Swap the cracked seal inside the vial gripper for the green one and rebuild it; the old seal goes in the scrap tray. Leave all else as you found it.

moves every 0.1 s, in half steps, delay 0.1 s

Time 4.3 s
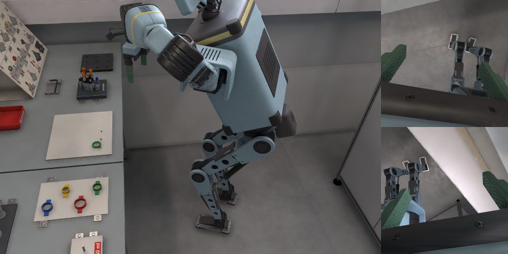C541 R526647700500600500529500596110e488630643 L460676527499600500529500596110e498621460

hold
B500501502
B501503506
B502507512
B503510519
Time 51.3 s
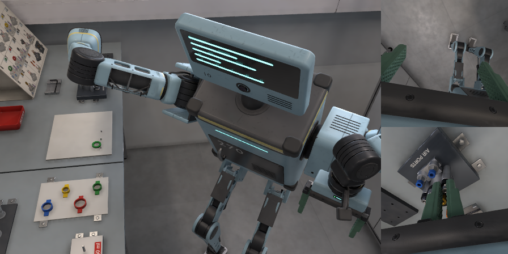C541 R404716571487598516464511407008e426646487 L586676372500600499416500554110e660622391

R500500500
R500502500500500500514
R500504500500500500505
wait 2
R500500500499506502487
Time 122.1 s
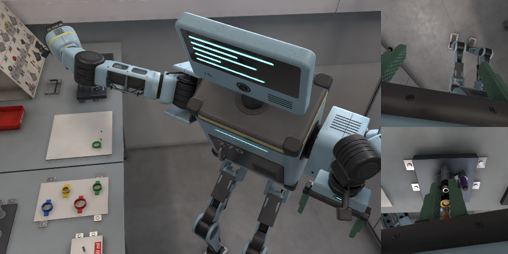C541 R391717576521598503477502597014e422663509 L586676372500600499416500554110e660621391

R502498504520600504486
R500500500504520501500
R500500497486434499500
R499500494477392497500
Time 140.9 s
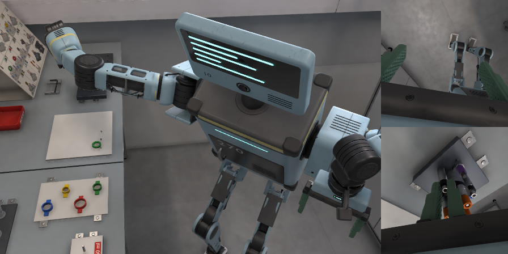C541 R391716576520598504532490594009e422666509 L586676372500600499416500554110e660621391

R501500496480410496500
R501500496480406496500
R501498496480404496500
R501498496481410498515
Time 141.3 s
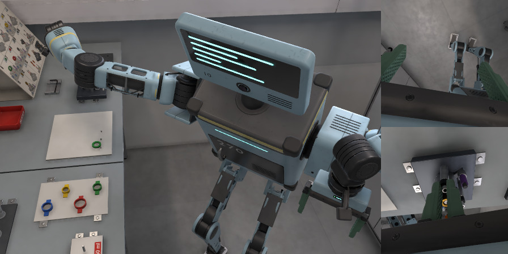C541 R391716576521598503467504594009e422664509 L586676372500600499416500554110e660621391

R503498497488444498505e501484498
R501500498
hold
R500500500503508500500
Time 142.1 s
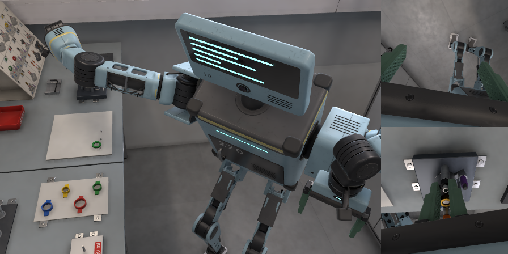C541 R391716576520598503477502597014e422663509 L586676372500600499416500554110e660622391

R500500503520590504500
R502498501513560503486
R500500500499498502500
R500502497486438499500
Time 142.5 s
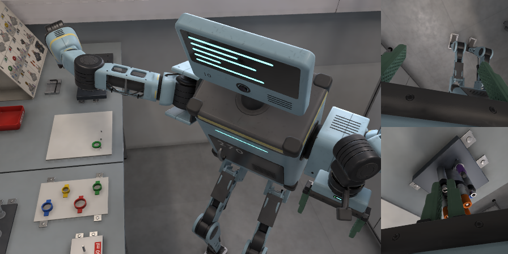C541 R391716576521598503531490594009e422666509 L586676372500600499416500554110e660622391

R499500494480408496500
R499500494480404496500
R501500496481404495500
R501500496483410496500
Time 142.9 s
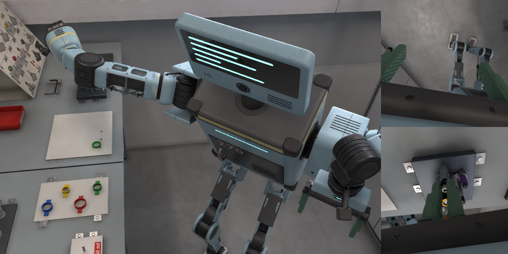C541 R391716576520598503467504594009e422664509 L586676372500600499416500554110e660622391

R501500496487446497500
R500500497494482498500e503490503
hold
hold
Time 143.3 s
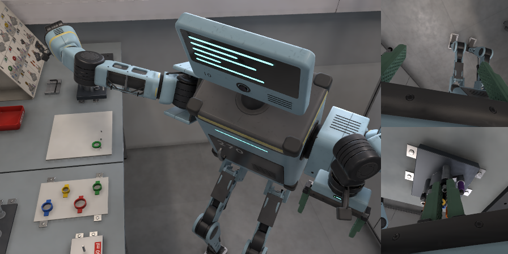C541 R391716576521598503437511577009e422662508 L586676372500600499416500554110e660622391

R500498497
R500496497
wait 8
R501496498
hold
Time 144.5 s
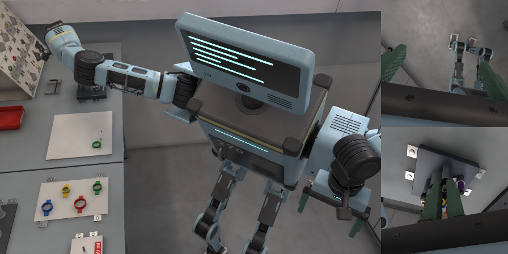C541 R391716575521598503437511577009e422661508 L586676372500600499416500554110e660621391

hold
hold
hold
hold
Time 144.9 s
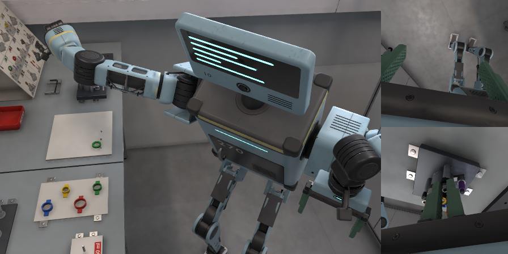C541 R391715575521598503437511577009e422661508 L586676372500600499416500554110e661621391

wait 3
R500502503
R500506503500500500515
R500504500500500500505
hold
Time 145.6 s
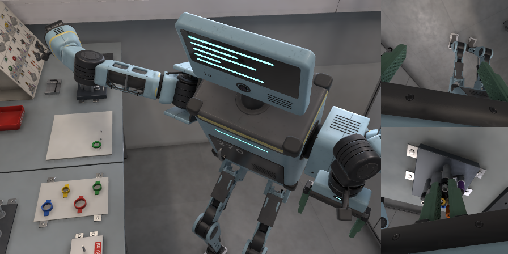C541 R391716576521598503438511577020e422662509 L586676372500600499416500554110e660621391

hold
R500500500502506501486
R499502502509538502500
R499502502516574503500
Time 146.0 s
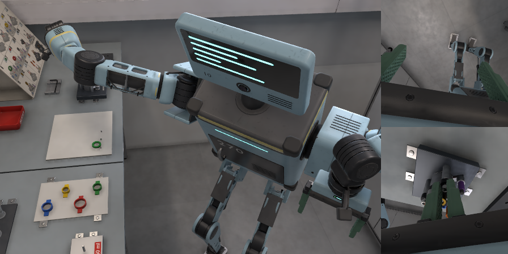C541 R391716576521598503442510581009e422662509 L586676372500600499416500554110e660621391

R500502503520592504500
R500502503519594505500
R500502503519594505500
R502502504517588504515
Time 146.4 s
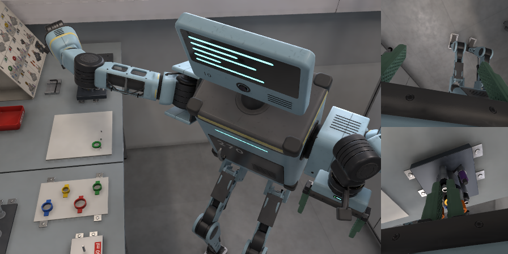C541 R391716576520598503504496600009e422664509 L586676372500600499416500554110e660621391

R502502501512556502505
R500502500503514500500
R500500497491456498500
R500500497481410495500
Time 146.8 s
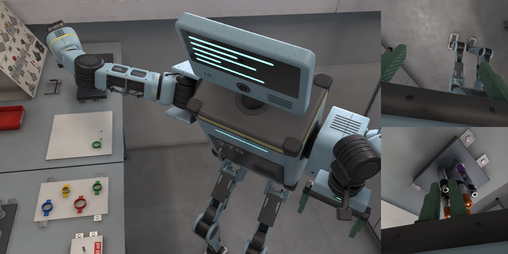C541 R391716577520598503531491595014e422666509 L586676372500600499416500554110e661621391

R501500496477390494500
R501500496477390497500
R501498496481408498500
R500498497488440498486
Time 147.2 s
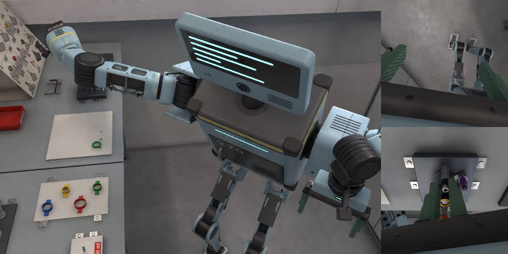C541 R391716576520598503455507589014e422664509 L586676372500600499416500554110e660621391

R500500500500504500500
R499502504513564503500e499502507
R500502503519592502500
R500502503520598504500
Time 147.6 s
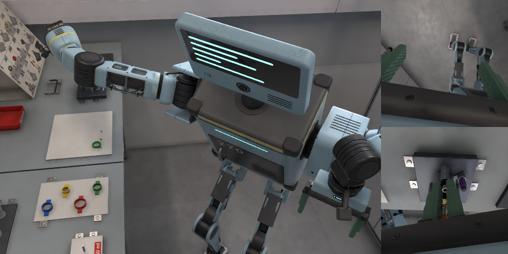C541 R391716576520598503468504595008e422663509 L586676372500600499416500554110e660621391

R502502504520598504500
R502502504519590502515
R502502501512556502506
R502502501504522501500
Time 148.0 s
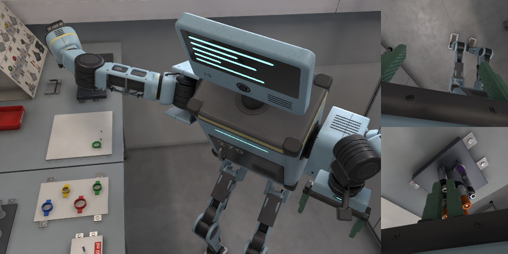C541 R391716577521598503533490594015e422665510 L586676372500600499416500554110e660621391

hold
R500500500500496500486
R500500497493462499500
R500500497484426497500
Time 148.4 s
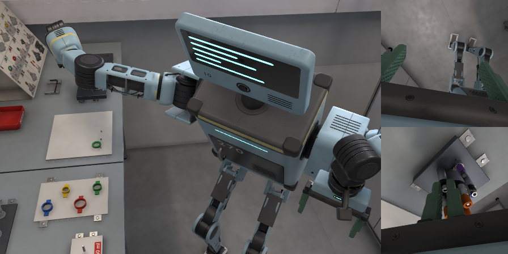C541 R391716577520598503532490594009e422666509 L586676372500600499416500554110e660622391

R500500497481410495500
R501500496481406495500
R501500496480406496500
R501500496480412496515
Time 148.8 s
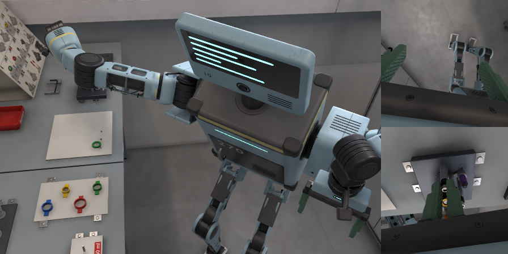C541 R391716576521598504466504594008e422664509 L586676372500600499416500554110e660621391

R501500496487444497505
hold
hold
R502500501502508501500
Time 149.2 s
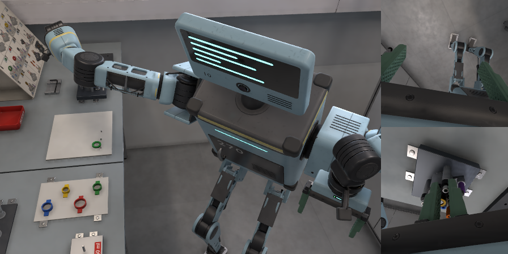C541 R391716575521598503437511577013e422662508 L586676372500600499416500554110e660621391

R500500503510548503500
R499500504520590504500
R498500506523610503500
R499500504522610505500e501506506
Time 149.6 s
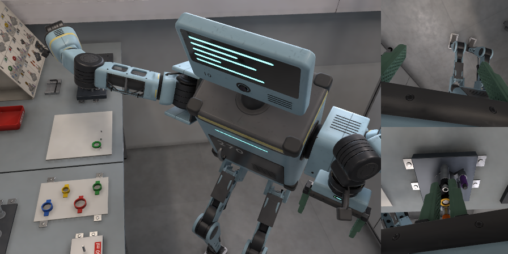C541 R391716576521598504477501597013e422664508 L586676372500600499416500554110e660621391

R500500503517590504500
R499500502513560503487
R500502500500496500500
R500500497487436497500
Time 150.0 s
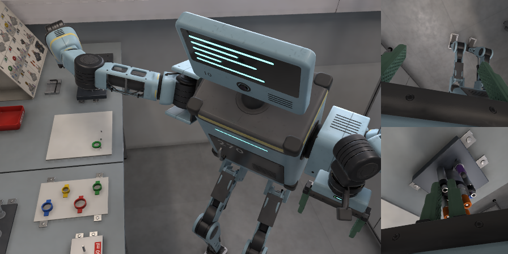C541 R391716577521598503532490594009e422665509 L586676372500600499416500554110e661621391

R501500496480410496500
R501500496480406496500
R501500496480404496500
R501500496481410495514
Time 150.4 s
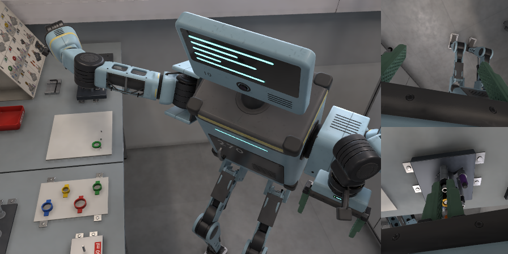C541 R391716576520598503467504594008e422664509 L586676372500600499416500554110e660621391

R501500498487444497505
R501500498
R501500498500498500500
hold
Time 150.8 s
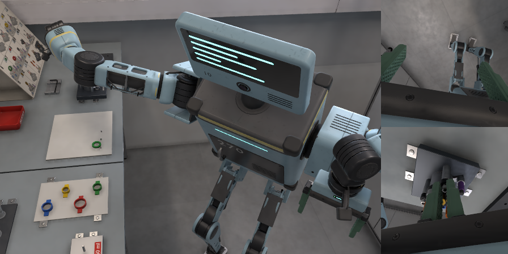C541 R391716576521598503437511577008e422662508 L586676372500600499416500554110e660621391

hold
R499500502502508501500
R497500503509548502500
R499502504519590502500
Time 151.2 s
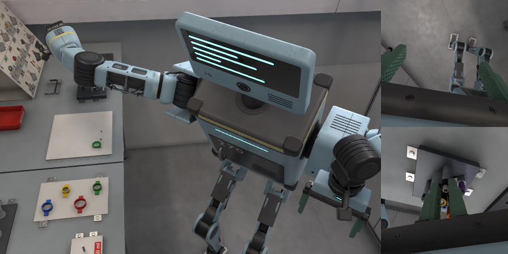C541 R391716575520598503442509581013e422662508 L586676372500600499416500554110e661621391

R501502506523610503500
R499500504523610506500
R500498503520592504500
R500500500512560502487
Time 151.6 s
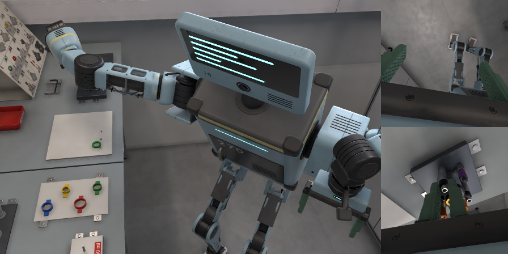C541 R391716577520598503517493598013e422665509 L586676372500600499416500554110e660621391

R500500500498496499500
R498500499487436497500
R500502497481410498500e502482494
R501500496480404496500
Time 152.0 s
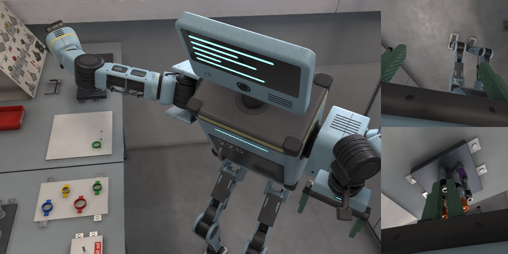C541 R391716576521598503502496600009e422666509 L586676372500600499416500554110e660621391

R501500496480404496500
R501500496480412496500
R503500497488446498500
R501500498496480499500
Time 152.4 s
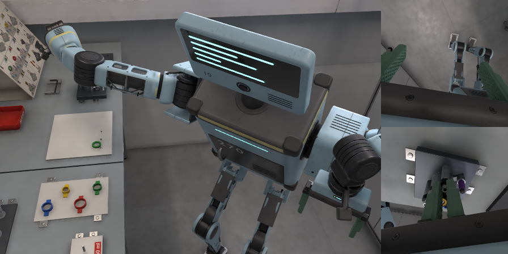C541 R391716576520598503440510580009e422662508 L586676372500600499416500554110e660621391

hold
hold
R501500498500502500515
R501500498500500500505
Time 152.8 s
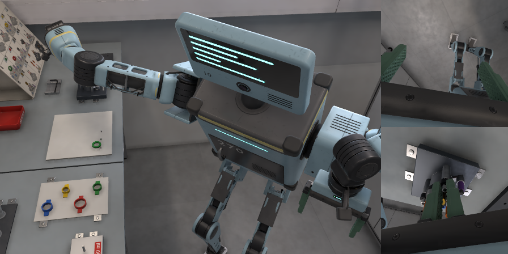C541 R391716576520598504437510577009e422662508 L586676372500600499416500554110e660621391

hold
hold
R498494499
R493468499
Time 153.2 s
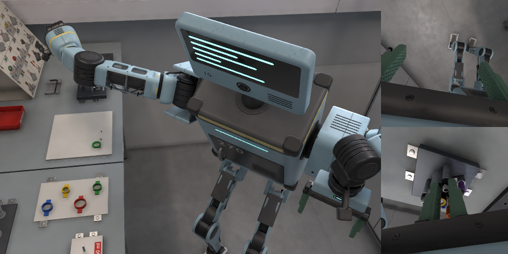C541 R391716575520598503437510577013e422662508 L586676372500600499416500554110e660621391

R488444498500502500500
R493444499500508500500
R500458500500518503540
R506478499503538505540
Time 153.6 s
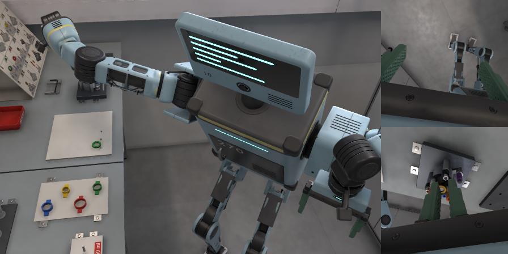C541 R390706575520598503440510580013e423659510 L586676372500600499416500554110e660621391

R508490499505556507540
R513498500504564508527
R516502503505566509500
R516502503506566508500
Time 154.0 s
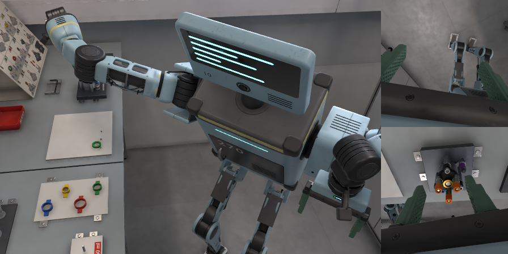C541 R392704575515599498478505597060e423658510 L586676372500600499416500554110e660621391

R517502501506566508500
R517502501506566508500
R517502501505566507500
R517504504504566508500
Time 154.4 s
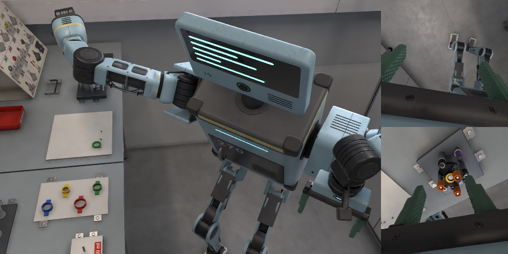C541 R395704575508600498527500596060e423658506 L586676372500600499416500554110e660621391

R516504506505566509500
R516502503506566508500
R516500503505562507500
R512500502502538504500
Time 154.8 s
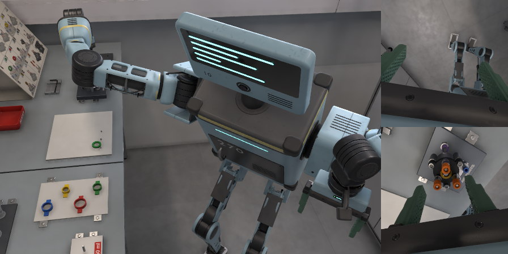C541 R399705576501600499570500571060e422658503 L586676372500600499416500554110e660621391

hold
hold
hold
hold
R500528500
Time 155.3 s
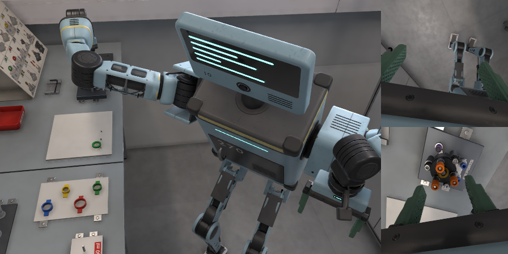C541 R400705576500600500578500563060e422659502 L586676372500600499416500554110e660621391

R500556500500498500500
R500560497
R500550497
R500536500
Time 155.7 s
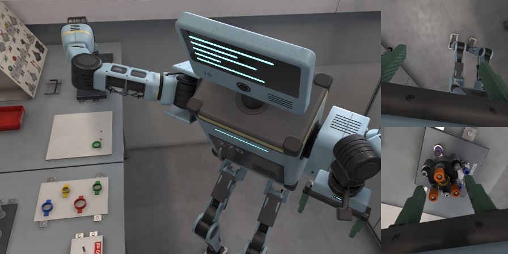C541 R400714576500600499577500564060e422661501 L586676372500600499416500554110e660621391

R502524501
R500512500
hold
hold
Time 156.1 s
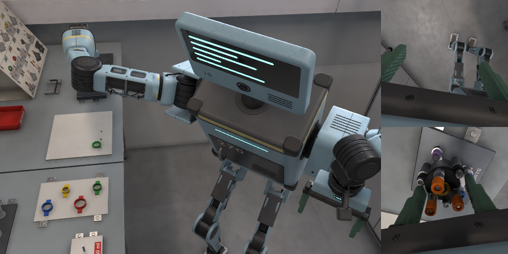C541 R400719576500600499577500564060e422663501 L586676372500600499416500554110e661621391

R500498500500498500460
R500498500500498500460
R500500500500500500460
R500500500501500498490
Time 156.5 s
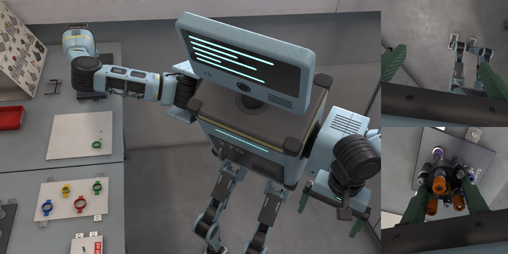C541 R400719576500600499576501565049e421663501 L586676372500600499416500554110e660621391

R500500500501500498490
R500496500500500500490
R500492500
R500488500
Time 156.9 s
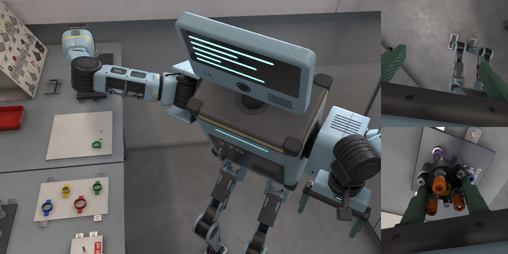C541 R400719576500600500576500564049e421663501 L586676372500600499416500554110e660621391

R500488500
hold
R500496500
hold
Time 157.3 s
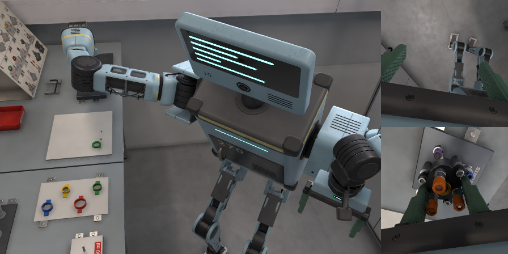C541 R400717576500600500576500564049e422662501 L586676372500600499416500554110e660621391

hold
R500474500
R503450497
R507448482500494500500
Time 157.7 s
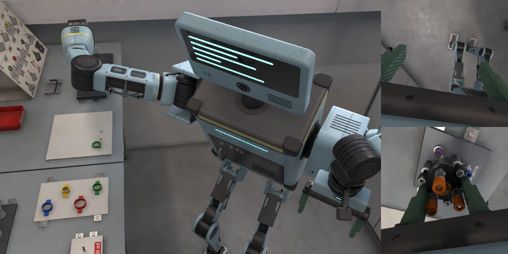C541 R400713576500600500576500564049e422662501 L586676372500600499416500554110e660621391

R515462463500484500500
R525486432500470500500
R534508409500460500500e513488399
R538518397501454498500e521490390
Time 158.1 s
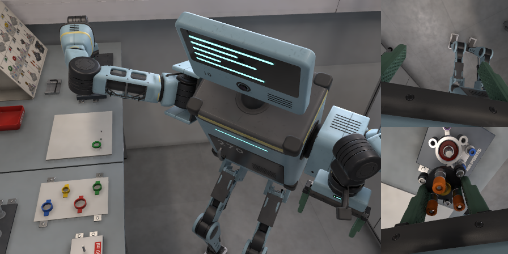C541 R403708565499600500565500576049e422659492 L586676372500600499416501554110e660621391

R541518394500454497500
R541518394498454499500
R540522398498454499500
R535538410500458497500
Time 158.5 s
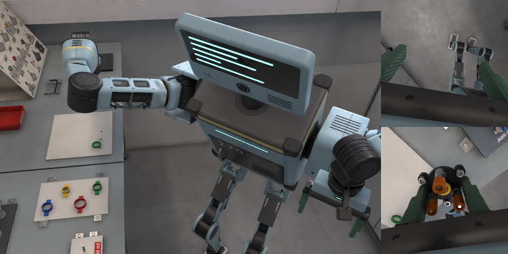C541 R411711542499600500535500594049e428657469 L586676372500600499416501554110e660622391

R527554429500466497500
R516568459498482499500
R508574484500494500500
R503560497
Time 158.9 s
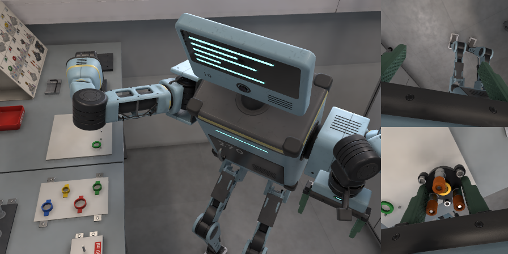C541 R416724529500600500516500599049e434661454 L586676372500600499416500554110e660622391

R501540498500500500500
R501526498e497504503
R500520500
hold
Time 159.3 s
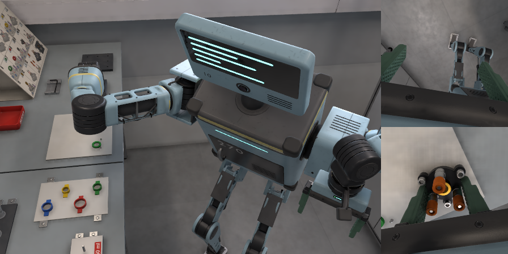C541 R416733529500600500516500599049e434665454 L586676372500600499416500554110e660622391

R499506502
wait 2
R499508502500500500514
R499508502500500500511
hold
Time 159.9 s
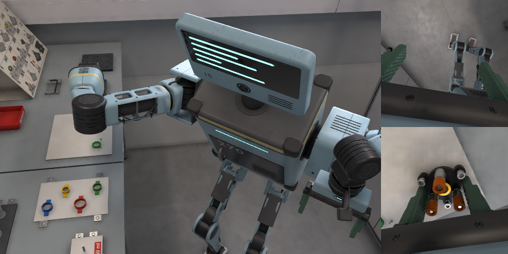C541 R416733529500600500516500599058e433665454 L586676372500600499416500554110e660622391

hold
R498484499
R498452499
R499428504
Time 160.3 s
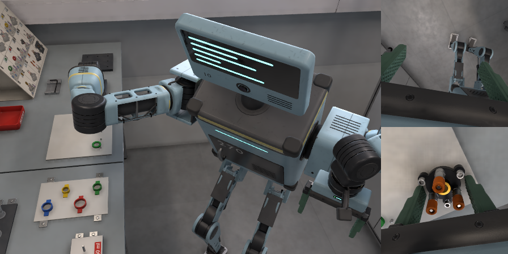C541 R416731529500600500516500599060e433665454 L586676372500600499416500554110e660622391

R495420512
R485434537500500500470
R469458575
R460476602
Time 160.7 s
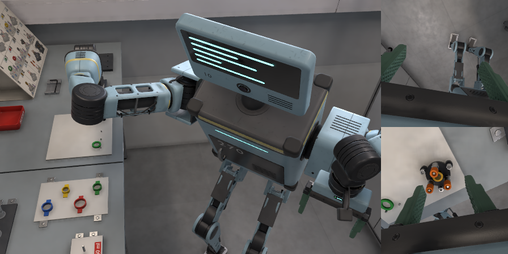C541 R414716535500600500515500599053e433659457 L586676372500600499416500554110e661622391

R458484611
R458484611
R458482608
R460482605
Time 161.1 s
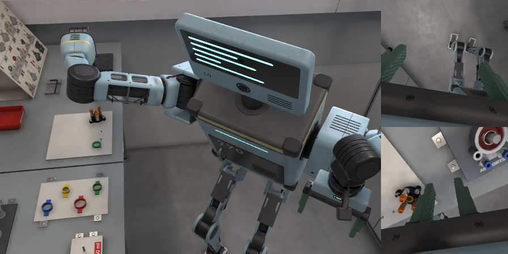C541 R406712559501600500516500599030e424657480 L586676372500600499416500554110e661622391

R463484599
R472490572
R486496533
hold
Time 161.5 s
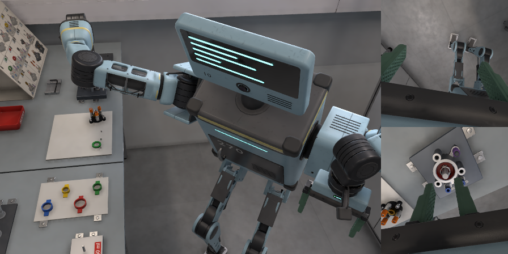C541 R399709577501600499516500599030e422658502 L586676373500600499416500554110e661622391

hold
hold
hold
hold
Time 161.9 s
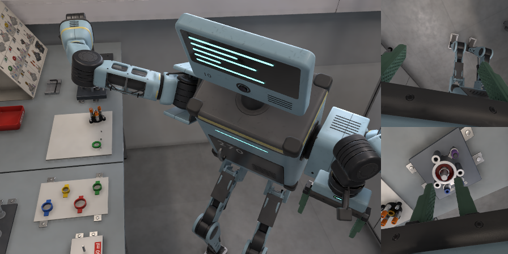C541 R399709577500600500515500599030e422658502 L586676372500600499416500554110e661622391

R498500499
hold
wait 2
R499528502
R499554502
